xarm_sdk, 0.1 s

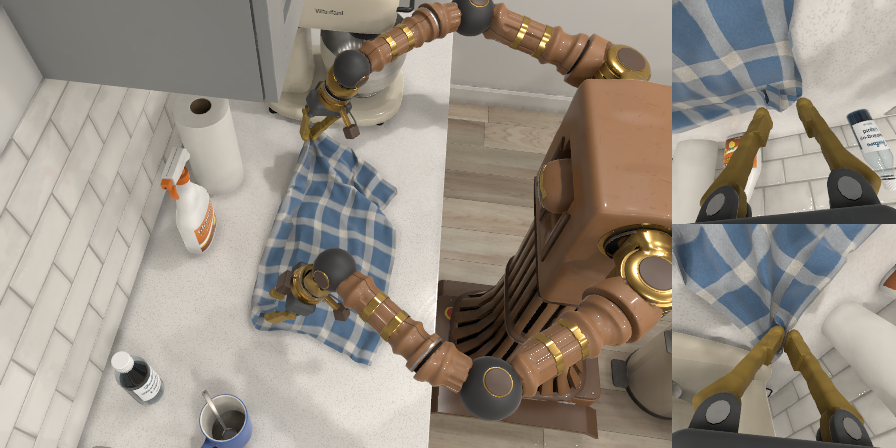R 660 -106 93, 42 7 -91, 80 45 40, 2. L 657 294 66, 53 1 -85, -1 100 0, 33. Camera 487 723 1118, 7 -51 -86, -99 -14 0
right.set_servo_cartesian([659.9, -105.5, 92.7, 156.1, 7.7, 116.3])
right.set_gripper_position(20)
left.set_servo_cartesian([656.9, 293.6, 66.2, 179.9, 31.8, -179.4])
left.set_gripper_position(278)

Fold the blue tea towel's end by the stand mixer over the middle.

right.set_servo_cartesian([660.2, -105.7, 92.5, 156.2, 7.7, 116.3])
right.set_gripper_position(46)
left.set_servo_cartesian([668.2, 280.6, 54.1, 179.9, 32.1, -178.2])
left.set_gripper_position(265)
